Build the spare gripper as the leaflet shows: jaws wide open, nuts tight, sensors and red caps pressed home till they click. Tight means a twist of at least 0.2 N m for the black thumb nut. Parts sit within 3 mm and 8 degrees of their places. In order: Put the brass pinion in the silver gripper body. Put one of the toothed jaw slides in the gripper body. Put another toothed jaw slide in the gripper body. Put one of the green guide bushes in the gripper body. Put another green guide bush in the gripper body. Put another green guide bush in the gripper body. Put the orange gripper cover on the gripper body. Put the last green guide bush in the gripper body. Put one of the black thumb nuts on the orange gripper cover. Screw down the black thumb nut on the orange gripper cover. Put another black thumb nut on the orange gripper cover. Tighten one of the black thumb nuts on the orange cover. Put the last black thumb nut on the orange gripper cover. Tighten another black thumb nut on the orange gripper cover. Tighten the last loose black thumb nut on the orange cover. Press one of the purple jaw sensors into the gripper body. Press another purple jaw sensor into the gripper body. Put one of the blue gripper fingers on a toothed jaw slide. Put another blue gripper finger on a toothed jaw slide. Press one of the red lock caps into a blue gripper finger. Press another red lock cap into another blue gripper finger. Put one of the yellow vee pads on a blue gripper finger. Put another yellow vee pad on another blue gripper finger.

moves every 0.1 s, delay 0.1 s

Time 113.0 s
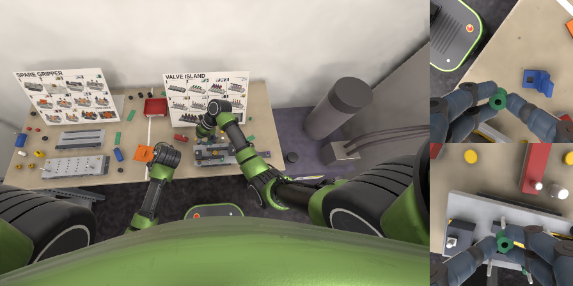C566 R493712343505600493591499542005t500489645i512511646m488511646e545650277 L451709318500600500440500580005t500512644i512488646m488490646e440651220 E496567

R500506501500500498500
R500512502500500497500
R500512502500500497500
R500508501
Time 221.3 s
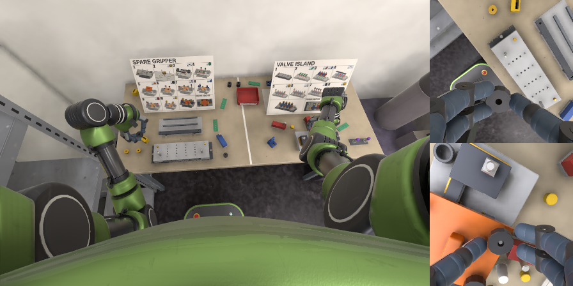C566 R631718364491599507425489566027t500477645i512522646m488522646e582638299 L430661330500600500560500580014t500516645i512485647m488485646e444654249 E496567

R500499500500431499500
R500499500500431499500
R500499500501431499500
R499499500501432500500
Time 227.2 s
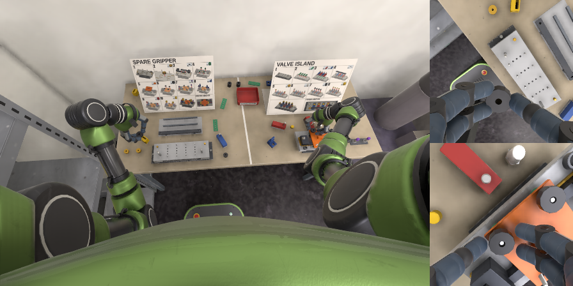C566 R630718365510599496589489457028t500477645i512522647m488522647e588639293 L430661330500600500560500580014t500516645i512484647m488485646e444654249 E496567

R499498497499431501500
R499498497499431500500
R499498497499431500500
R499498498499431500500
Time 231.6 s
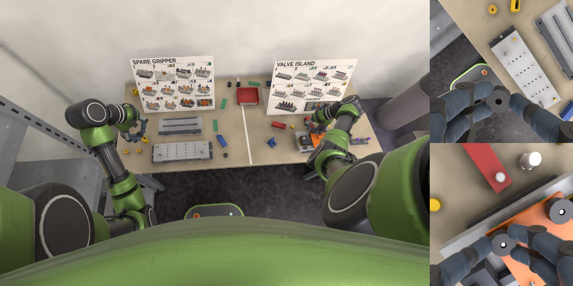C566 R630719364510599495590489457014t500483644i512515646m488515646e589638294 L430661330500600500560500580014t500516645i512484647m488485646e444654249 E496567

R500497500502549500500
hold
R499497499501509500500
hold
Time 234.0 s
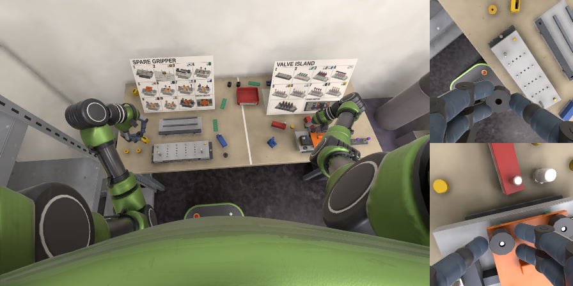C566 R630718364511599502599489507026t500478645i512521646m488521646e592634299 L430661330500600500560500580014t500516645i512484647m488485646e444654249 E496567

R499498498499433500500i500501500
R500498497499433500500
R499498498499433500500
R500499498499434500500
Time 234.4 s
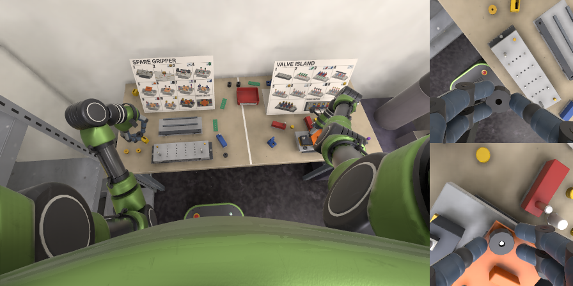C566 R630718364506599509564489576027t500477645i512522646m488522646e593628306 L430661330500600500560500580014t500516645i512485647m488485646e444654249 E496567

R500499499500434500500
R500499498500434499500
R500498499500433499500
R500498499500433499500
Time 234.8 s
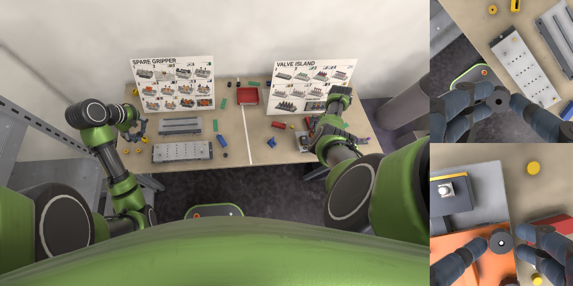C566 R630718364498599511489489599027t500477645i512522646m488522646e588631305 L430661330500600500560500580014t500516645i512485647m488485646e444654249 E496567

R500499499500433499500
R500499499500434499500
R500499499500434499500
R500499500500434499500
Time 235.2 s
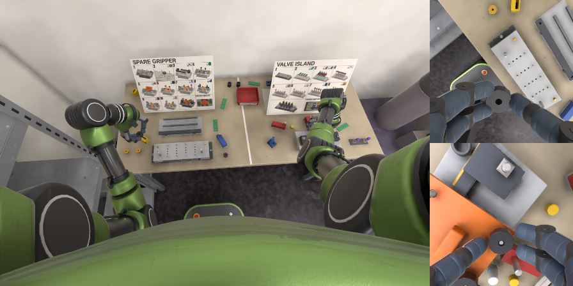C566 R631718364490599505415489552027t500477645i512522646m488522646e580640296 L430661330500600500560500580014t500516645i512485647m488485646e444654249 E496567

R500499500500435499500t500502500i500498500m500499500
R500499500501454499500t500504500i500496500m500496500
R500500499501480499500
R499500498501510499500t500504500i500496500
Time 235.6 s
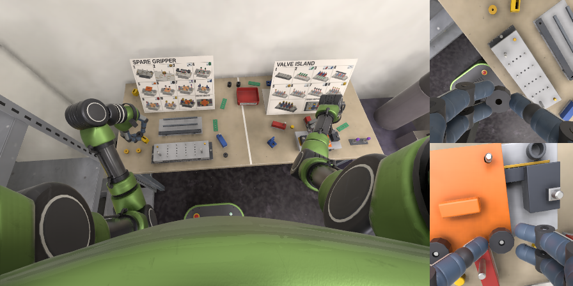C566 R631718365489599498401489491025t500479645i512521646m488521646e578644290 L430661330500600500560500580014t500516645i512485647m488485646e444654249 E496567

R499501498500533500500t500499500i500496500m500496500
R499500498500548500500i500496500
R499499498500557500500i500496500m500496500
R499498498500560500500i500496500m500501500
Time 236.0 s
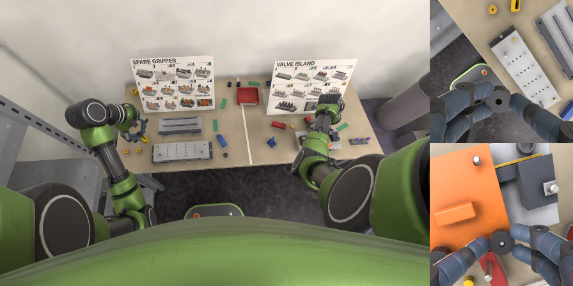C566 R631719364489599502404489526020t500479645i512516646m488516646e579641295 L430661330500600500560500580014t500516645i512485647m488485646e444654249 E496567

R499498498500561500500t500505498i500497499m500498499
R499498498499561500500t500512496i500493497m500493497
R499498497499562500500t500518493i500489495m500488496
R499498498499562500500m500488496
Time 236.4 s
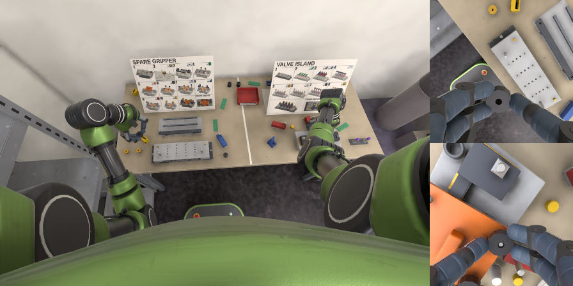C566 R630719364493599509439489578017t500480645i512514646m488516646e583637301 L430661330500600500560500580014t500516645i512485647m488485646e444654249 E496567

R498498498500562501500m500488496
R498497499500561501500t500514495i500489496
R498497499500561501500
R498498499499561501500i500490496
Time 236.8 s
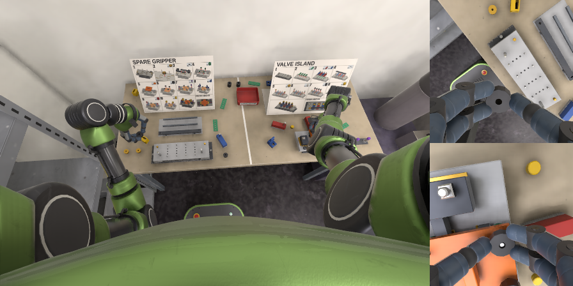C566 R630719364501599511509489599015t500482644i512513646m488515646e589630306 L430661330500600500560500580014t500516645i512485647m488485646e444654249 E496567

R498498499500562501500
R498498499500562501500t500510497i500493498m500491497
R498498500500560500500t500509497m500492497
R498497499500545501500
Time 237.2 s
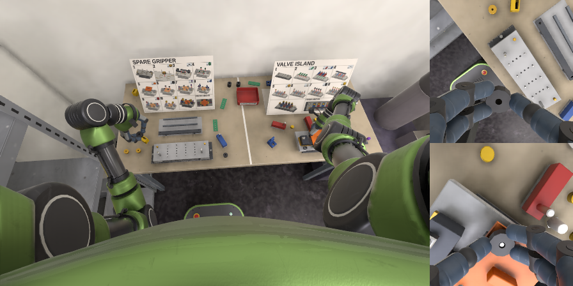C566 R630719364508599507574489567015t500482644i512513646m488515646e593628306 L430661330500600500560500580014t500516645i512485647m488485646e444654249 E496567

Ri500493497
R498498499
R498498499500502500500t500511496i500492496m500490496
Rt500512496i500490496m500488496
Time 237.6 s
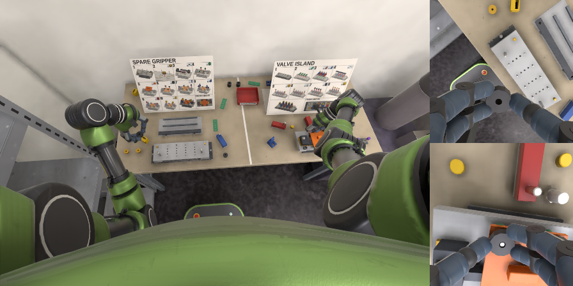C566 R629719364509600503594490533015t500482644i512514646m488515646e593630303 L430661330500600500560500580014t500516645i512485647m488485646e444654249 E496567

Rt500514495i500489496m500487495
R498498499501501500500t500515494i500488495m500486494
R499498499501515500500t500524488i500480491m500478490
R499498500500534500500t500526487i500478490m500476489
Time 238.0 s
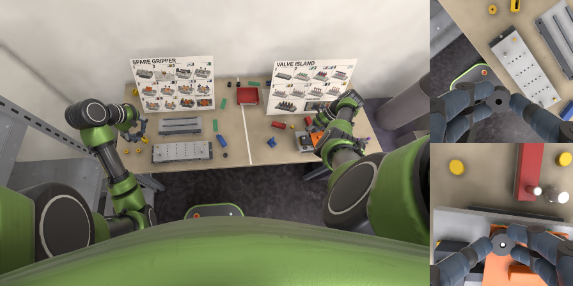C566 R629719364509600503594490532014t500483644i512514646m488515646e593631303 L430661330500600500560500580014t500516645i512485647m488485646e444654249 E496567

R499498500500549500500t500525487
R499498500500556500500t500519492i500484493m500481492
R499498500501557500500t500518493i500485494m500483493
R499498500501557500500
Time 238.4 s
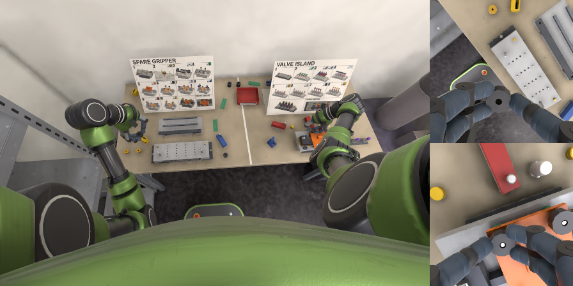C566 R630719365510599496594490467014t500483644i512513646m488515646e590637295 L430661330500600500560500580014t500516645i512485647m488485646e444654249 E496567

R499498500500557500500t500518492
R499498500500558500500t500520491i500484493m500481492
R499498500500558500500t500523489i500482491m500479490
R499498500501557499500t500525487i500480490m500476488
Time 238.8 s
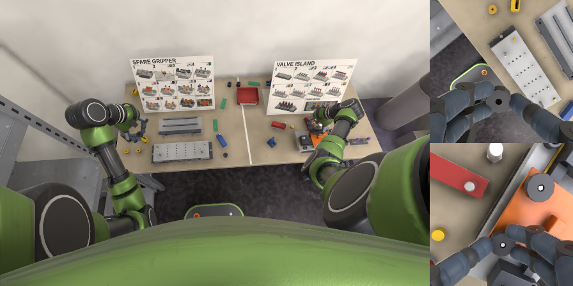C566 R630719365506599491559489420013t500483644i512513646m488515646e586641290 L430661330500600500560500580014t500516645i512485647m488485646e444654249 E496567

R499498499501542499500t500526487i500479490m500475488
R498498499501523499500i500479490
hold
hold
